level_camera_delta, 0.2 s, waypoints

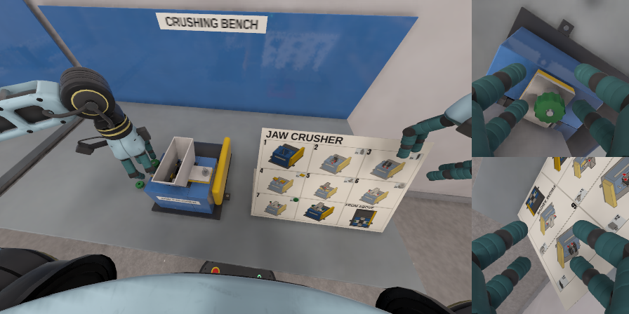R 355 236 174, 1 100 0, -42 0 91, 36, tips 19 -26 131, 19 26 131, -19 26 131, -19 -26 131. L -253 369 253, 0 100 1, -41 -1 91, 39, tips 19 28 131, 19 -28 131, -19 -28 131, -19 29 131. Camera 550, 0 79 61, 100 0 0

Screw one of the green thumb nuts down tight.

R500500500500500500501t500500501i500500500m500500500r500501500 L501499497499482500501t500500500i500500500m500500500r500499500
